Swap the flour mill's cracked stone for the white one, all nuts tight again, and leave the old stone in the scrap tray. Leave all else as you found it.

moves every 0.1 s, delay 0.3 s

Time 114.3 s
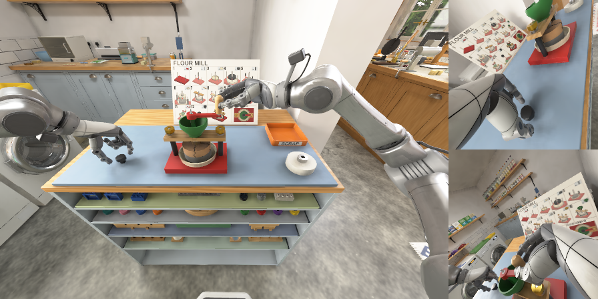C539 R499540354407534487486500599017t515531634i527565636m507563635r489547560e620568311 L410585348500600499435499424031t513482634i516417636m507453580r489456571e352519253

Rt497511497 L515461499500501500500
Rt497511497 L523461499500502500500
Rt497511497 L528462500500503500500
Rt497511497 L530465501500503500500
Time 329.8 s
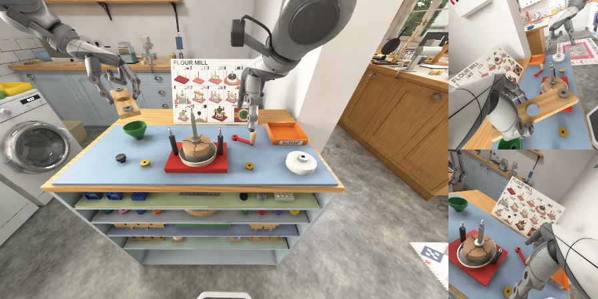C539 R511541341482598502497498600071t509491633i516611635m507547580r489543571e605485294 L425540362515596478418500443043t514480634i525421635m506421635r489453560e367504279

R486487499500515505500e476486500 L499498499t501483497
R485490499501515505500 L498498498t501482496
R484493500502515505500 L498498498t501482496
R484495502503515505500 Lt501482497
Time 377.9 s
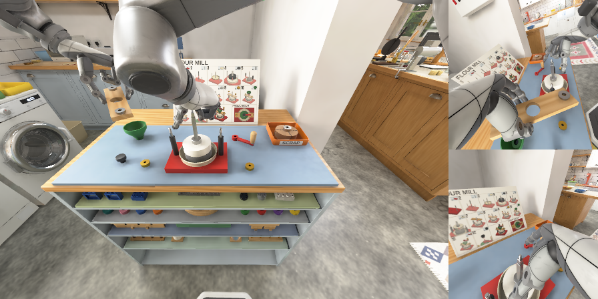C539 R480545349469585542581500559073t509490633i516612634m507547580r489544571e556476302 L420540362515596478418500443043t514480633i526421636m507420636r489453560e366504277

R522489495496486495500 Lt500482496
R521497496496485494500 Lt500482496
R520500496496485494500 Lt500482496
R520500495497485494500 Lt500482496
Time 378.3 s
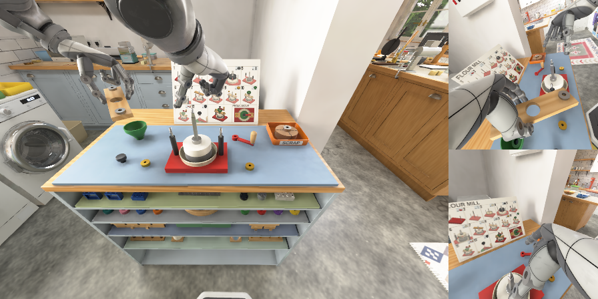C539 R487532347469587538575498566073t509490633i516612634m507547580r489544571e567472298 L420540362515596479418500443043t514480634i526421636m507420636r489453560e366504278

R520499495496485494500 Lt500482496
R521499495496485494500 Lt500482496
R521499496496485495500 Lt500482496
R520499496496485495500 Lt500482497
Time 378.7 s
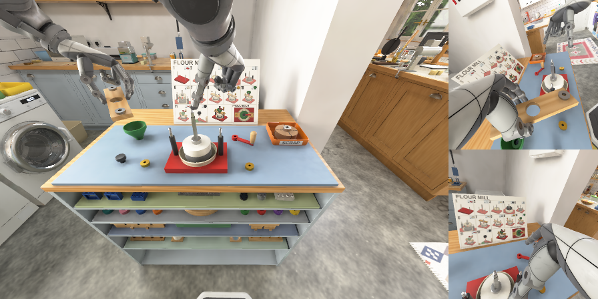C539 R495532345470592526558496581073t509490633i516612634m507547580r489544571e580475297 L420540362515596478418500443043t514480634i526421636m507420636r489453560e366504277

R519500497496485494500 Lt500482497
R519500497496485494500e524509497 Lt500482496
R518501496497485495500 Lt500482496
R518502496498485495500 Lt500482496
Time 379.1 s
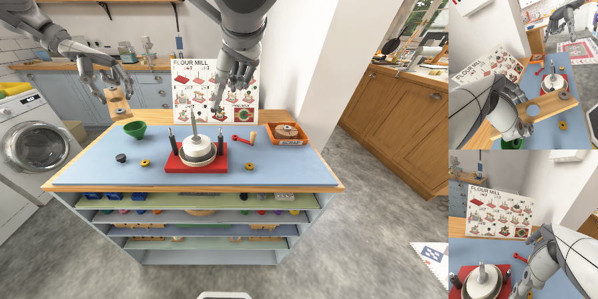C539 R502532343473595514539498592073t509490633i516612634m507547580r489544571e592479296 L420540362515596478418500443043t514480634i526421636m507420636r489453560e366504277

R516505497499484495500 Lt500482496
R514507498499484495500 Lt500482496
R512509499500484496500 Lt500482496
R510510499501484496500 Lt500482496
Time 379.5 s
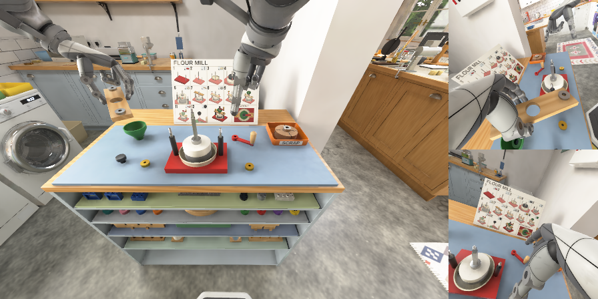C539 R510533342479598505518498598073t509490633i516612634m507547580r489544571e602483295 L420540362515596479418500443043t514480634i526421636m507420636r489453560e366504277

R510510498501485497500 Lt500482497
R511510498501485497500 Lt500482497
R511511498501484496500 Lt500482497
R511510498501484496500 Lt500482496
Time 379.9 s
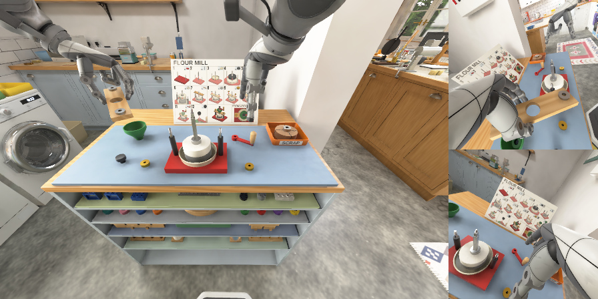C539 R514537342484599502494498600073t509490633i516612634m507547580r489544571e609489295 L420540362515596478418500443043t514480634i526421636m507420636r489453560e366504277

R510509498500484496500e514513498 Lt500482496
R510509498500484497500 Lt500482496
R510510498501484496500 Lt500482496
R511511498501484496500 Lt500482496
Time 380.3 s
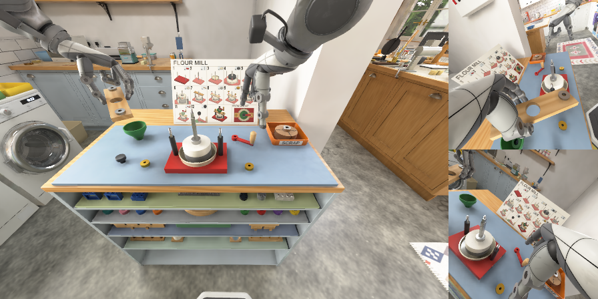C539 R518542342490600500472497596073t509490633i516612634m507547580r489544571e615495294 L420540362515596478418500443043t514480634i526421636m507420636r489453560e366504277

R510510497500485497500 Lt500482496
R509508498500487497500 Lt500482496
R506505498501491498500 Lt500482496
R504504499500494498500 Lt500482497
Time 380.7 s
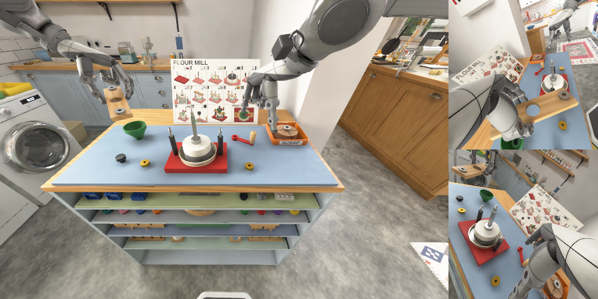C539 R522546341496600499450499587073t509490633i516612634m507547580r489544571e621500293 L420540362515596479418500443043t514480634i526421636m507420636r489453560e366504277

R502502498500496499500 Lt500482497
Lt500482497
Lt500482496m500508498
R501499499 Lt500482496
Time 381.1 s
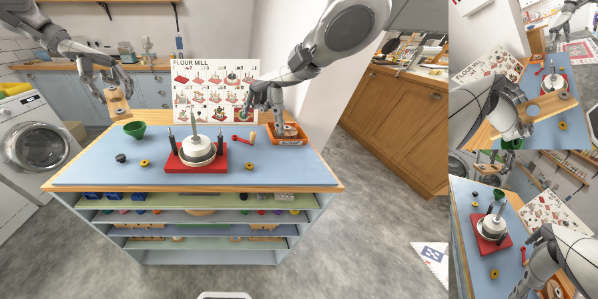C539 R524548341500600499440500580073t509490633i516612634m507547580r489544571e622503293 L420540362515596479418500443043t514480634i526421635m507420636r489453560e366504277

Lt500482496
Lt500482496
Lt500482496
Lt500482496
Lt500482496
Lt500482497
Lt500482497
L503498498500498500500t500482497
L506497498500496499500t500482496
L510496497500494499500t500482496
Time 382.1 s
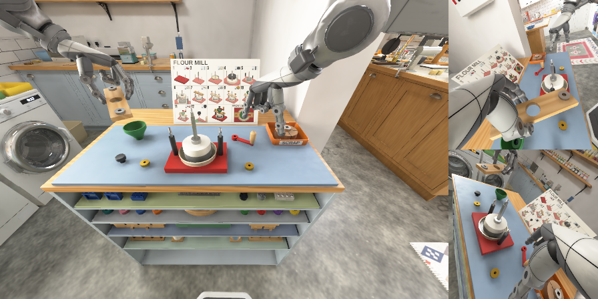C539 R524549341499600499439500580073t509490633i516612634m507547580r489544571e623503293 L420540362515596478418500443043t514480634i526421635m507420636r489453560e366504277

L513495496500492499500t500482496
L515494495500490499500t500482496
L516494494500489498500t500482496
L517495494499489498500t500482496
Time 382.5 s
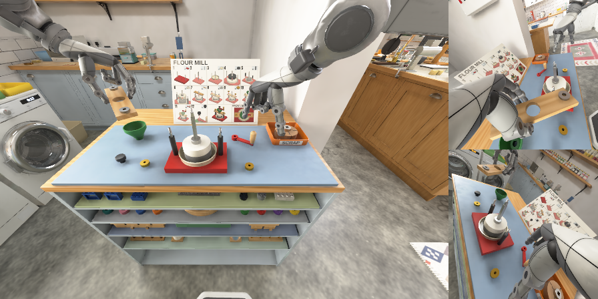C539 R524549341499600499439500580073t509490633i516612634m507547580r489544571e623503293 L423539361518596479423501437043t514480634i526421635m507420636r489453560e365504275

L517496494499489498500t500482496
L517496494500488498500t500482497
L516495494500488498500t500482497
L516494494500489498500t500482497
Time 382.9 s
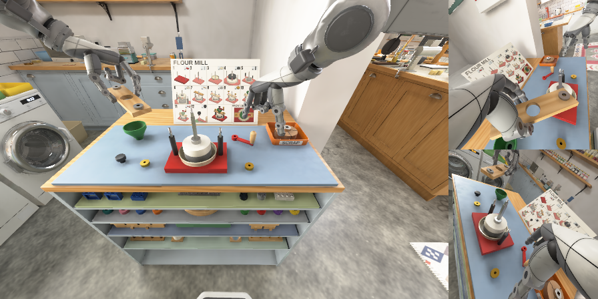C539 R524548341499600499439500580073t509490633i516612634m507547580r489544571e622503293 L430537360523595481434502425043t514480634i526421635m507420636r489453560e364503272

L517494495500489498500t501482496e502493496
L517494495499489498500t501482496
L517494495499489498500t501482496
L517494494500489498500t501482496
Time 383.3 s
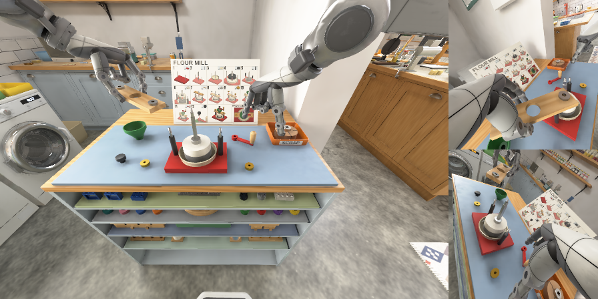C539 R524549341499600499439500580073t509490633i516612634m507547580r489544571e623503293 L437536358529595486447503415043t514480634i526421635m507420636r489453560e364501269

L517495494500489498500t501482496
L518495494500488499500t501482497
L520495494500488499500t501482497
L522496494500489499500t501482497
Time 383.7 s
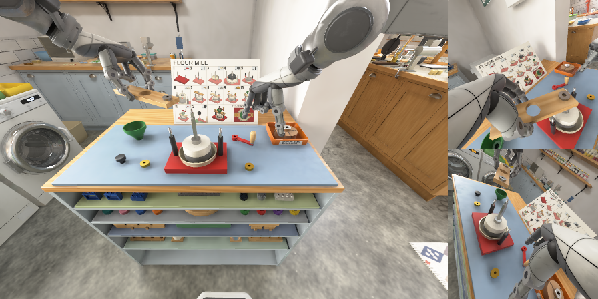C539 R524549341499600499439500580073t509490633i516612634m507547580r489544571e622503294 L444534356533594490462503408043t514480634i526421635m507420636r489453560e364499267

L524498493500489499500t501482496e509488504
L527500492500489499500t501482496
L530500492500489499500t501482496
L532501492500489499500t501482496
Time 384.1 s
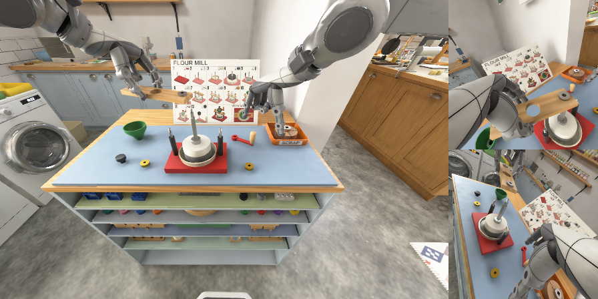C539 R524549341499600499439500580073t509490633i516612634m507547580r489544571e622503294 L452533355535593495478503403043t514480634i526421635m507420636r489453560e366496268

L531501493500490500500t501482497
L529501494500491500500t501482497e520483512
L523500495500493499500t501482497
L516500495500495499500t501482496
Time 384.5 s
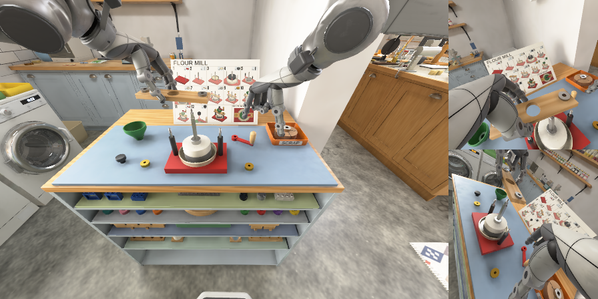C539 R524549341499600499439500580073t509490633i516612634m507547580r489544571e622503294 L465534352536593500493503400043t514480634i526421635m507420636r489453560e372490272

L508500496500497500500t501482496
L503500498t501482496
Lt501482496
Lt501482497
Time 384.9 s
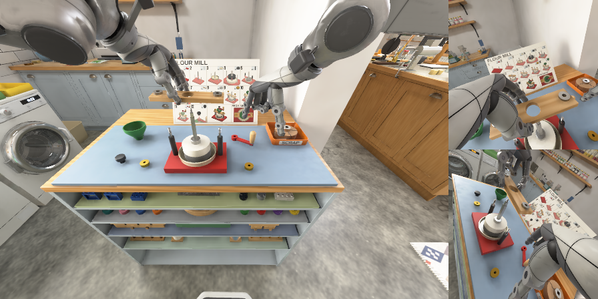C539 R524549341499600499439500580073t509490633i516612634m507547580r489544571e622503294 L472534351536593503501503400043t514480634i526421635m507420636r489453560e377485274

Lt501482497
Lt501482497
Lt501482496
Lt501482496
Lt501482496
Lt501482496
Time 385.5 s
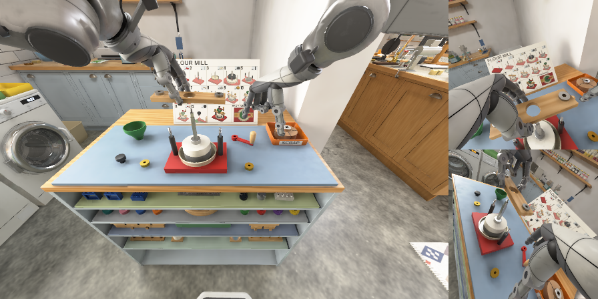C539 R524549341499600499439500580073t509490633i516612634m507547580r489544571e622503293 L472534351536593503501503400043t514480634i526421635m507420636r489453560e378485275

Lt501482497
Lt501482497
Lt501482497
Lt501482496
Lt501482496
Lt501482496
Lt501482496
Lt501482497
Lt501482497
Lt501482497
Lt501482496
Lt501482496
Lt501482496
Lt501482496
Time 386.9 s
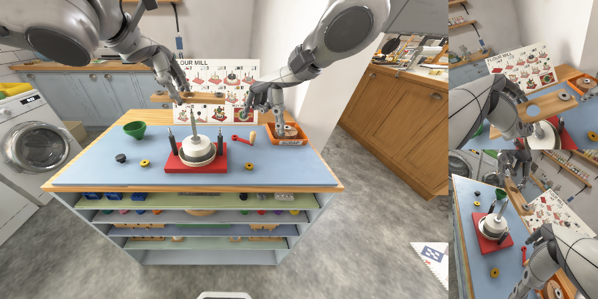C539 R524549341499600499439500580073t509490633i516612634m507547580r489544571e622503293 L472534351536593503501503400043t514480634i526421635m507420636r489453560e378485275

Lt501482497
Lt501482497
Lt501482497
Lt501482496
Lt502479496i499510498m500510498
L500501498t502477495i498511498
L500504498500500499500t502477495m499511497
L499510497500499498500t502477495
L499515497500499498500t502477495
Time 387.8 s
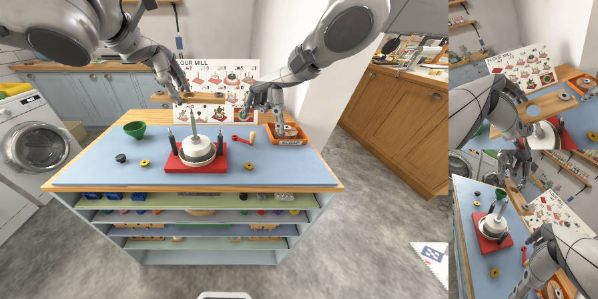C539 R524549341499600499439500580073t509490633i516612634m507547580r489544571e622503293 L472534351536593503501503400043t514479634i526421635m507420636r489453560e378485275

L499520498t502477495
L500522499500500499500t502477495
L500523498t502477495e499506507
L500522498t502477495
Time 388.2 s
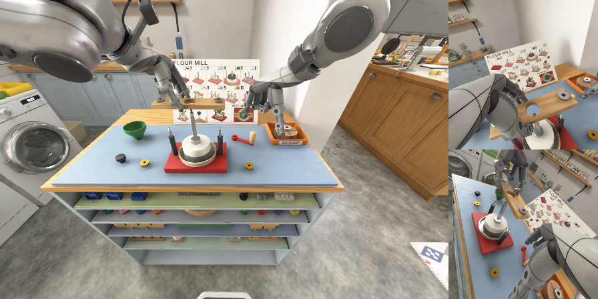C539 R524549341499600499439500580073t509490633i516612634m507547580r489544571e622503294 L472540351538592503502503400043t514479634i525421636m506420636r489453560e376488276

L501520498t502477495
L500518499t502477495
L500513499t502477495
L500507499t502477495
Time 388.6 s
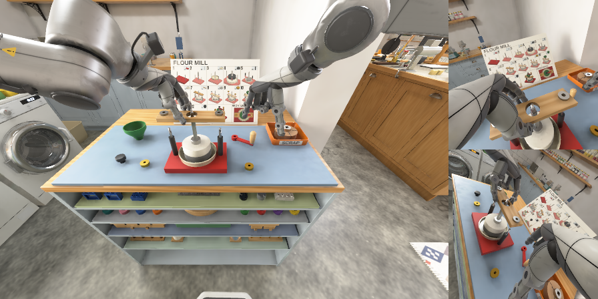C539 R524549341499600499439500580073t509490633i516612634m507547580r489544571e622503294 L472550350538592503502503400043t514479634i525421636m506420636r489453560e375491279

Lt501477495
Lt501477495
Lt501477495
L501499499t501477495
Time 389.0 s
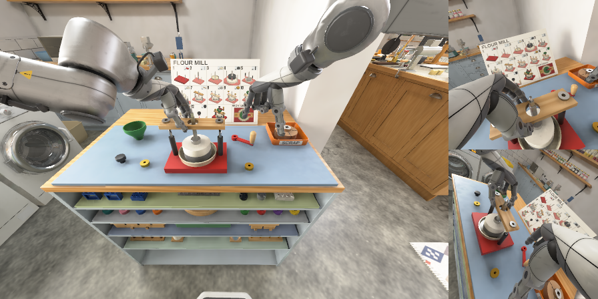C539 R524549341499600499439500580073t509490633i516612634m507547580r489544571e622503293 L472554350538592503502503400043t514479634i525421636m506420636r489453560e375493280

Lt501477495
Lt501477495
Lt501477495
Lt501477495
Lt501477495
Lt501477495
Lt501477495
Lt501477495
Lt501477495
Lt501477495i500512498
Lt501477495
Lt500477495
Lt500477495
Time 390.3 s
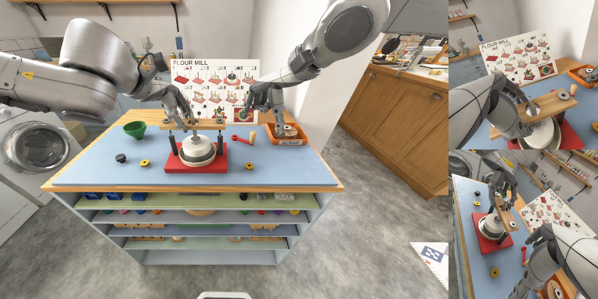C539 R524549341499600499439500580073t509490633i516612634m507547580r489544571e622503293 L472554350538592503502503400043t514479634i525421636m506420636r489453560e375493281

Lt500477495
Lt500477495
Lt500477495
Lt500477495
Lt500477495
Lt500477495
Lt500477495
Lt500477495m500511497
Lt500477495
Lt500477495
Lt500477495
Lt501477495
Lt501477495
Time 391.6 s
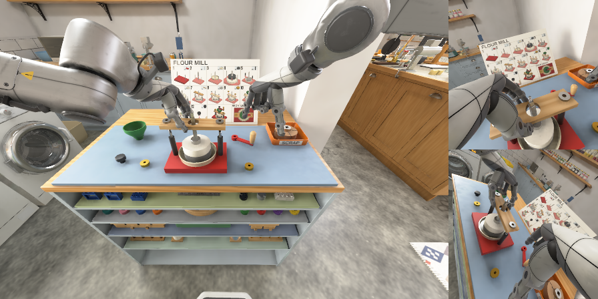C539 R524549341499600499439500580073t509490633i516612634m507547580r489544571e622503293 L472554350538592503502503400043t514479634i526421636m507421636r489453560e375493281

L500500499499501500500t501477495
L501501499t501477495
L501501499499501499500t501477495
L501501499t501477495
L500500499500501500500t501477495
Lt501477495i498511497
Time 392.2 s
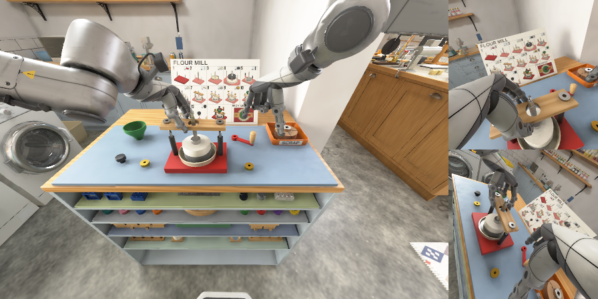C539 R524549341499600499439500580073t509490633i516612634m507547580r489544571e622503293 L473555350539592502501501400043t514479634i526421636m507421636r489453560e375493281

Lt501477495
Lt501477495
Lt501477495
Lt501477495
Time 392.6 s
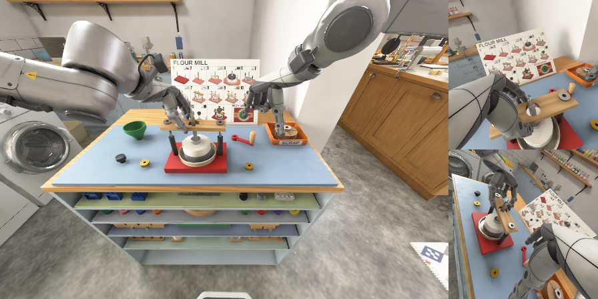C539 R524549341499600499439500580073t509490633i516612634m507547580r489544571e622503293 L473555350539592501500501400043t514479634i525421635m507421636r489453560e375493281

Lt501477495
Lt501477495
Lt501477495
Lt501477495
Lt501477495
Lt501477495
Lt501477495
Lt501477495
Lt501477495
Lt501477495
Lt501477495
Lt501477495
Lt501477495
Lt501477495
Lt501477495
Lt501477495
Lt501477495
Lt501477495
Lt501477495
Lt501477495
Lt501477495
L500499499500499500500t501477495
L500499500500498501500t501477495
L500499500501498501500t501477495i500511498
Lt501477495
L500499498500499500500t501477495i499511498
Lt501477495
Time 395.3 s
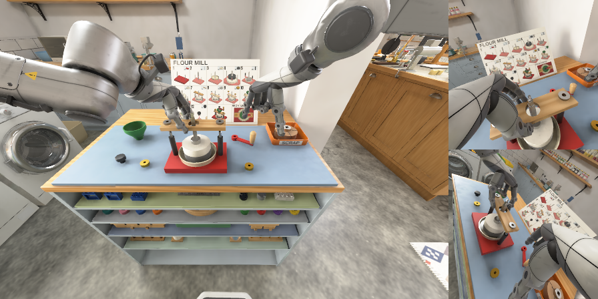C539 R524549341499600499439500580073t509490633i516612634m507547580r489544571e622503293 L472555351538592502502501400043t514479634i525421635m507421636r489453560e376492281

Lt501477495
Lt501477495
Lt501477495
Lt501477495
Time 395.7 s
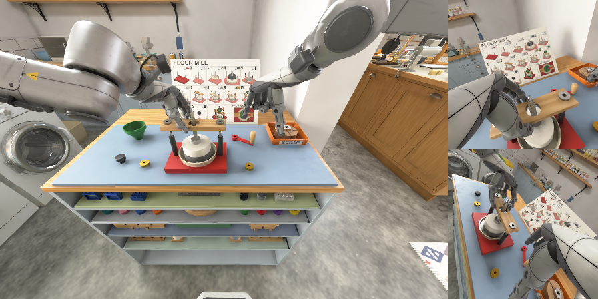C539 R524549341499600499439500580073t509490633i516612634m507547580r489544571e622503293 L472555351538593503503502400043t514479634i526421635m507420636r489453560e376492281

Lt501477495
Lt501477495
Lt501477495
Lt501477495
Lt501477495
Lt501477495
Lt501477495
Lt501477495
Lt501477495
Lt501477495
Lt501477495
Lt501477495
Lt501477495
Lt501477495
Lt501477495
Lt501477495
Lt501477495
Lt501477495
Lt501477495
Lt501477495
Lt501477495
L500500499t501477495
Lt501477495
L500501499t501477495
L500502499t501477495
L500503499t501477495
L500503499t501477495
L501503499t501477495
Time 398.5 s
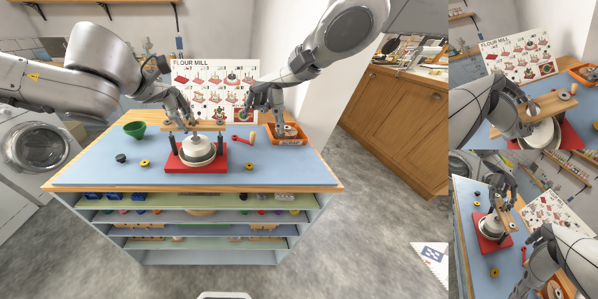C539 R524549341499600499439500580073t509490633i516612634m507547580r489544571e622503293 L472556351538593503503502400043t514479634i526421635m507420636r489453560e376493282

L501502499t501477495
L501501499t501477495
L500500498t501477495m499512497
L500500498t501477495
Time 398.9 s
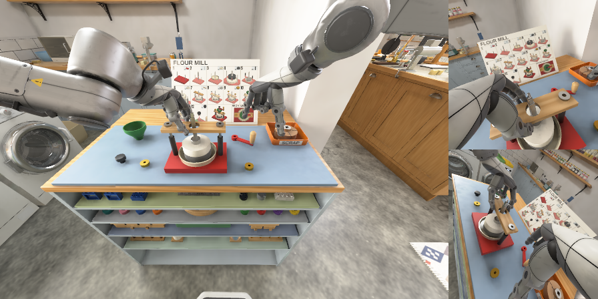C539 R524549341499600499439500580073t509490633i516612634m507547580r489544571e622503293 L473557351538593502503501400043t514479634i526421635m507420636r489453560e376493283

Lt501477495
Lt501477495
Lt501477495
Lt501477495
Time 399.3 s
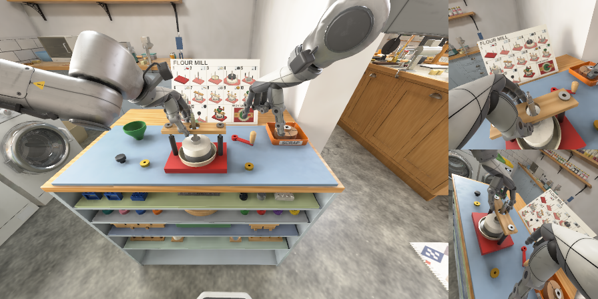C539 R524549341499600499439500580073t509490633i516612634m507547580r489544571e622503293 L473558351538593503503502400043t514479634i526421635m507420636r489453560e376494283

Lt501477495
Lt501477495
Lt501477495
Lt501477495
Lt501477495
Lt501477495
Lt501477495
Lt501477495
Lt501477495
Lt501477495
Lt501477495
Lt501477495
Lt501477495
Lt501477495
Lt501477495
Lt501477495
Lt501477495
Lt501477495
Lt501477495
Lt501477495
Lt501477495
Lt501477495
Lt501477495
L500499499t501477495
L500500499t501477495
L500501499t501477495
L500502499t501477495m500512496
L499503498t501477495
L499503498t501477495
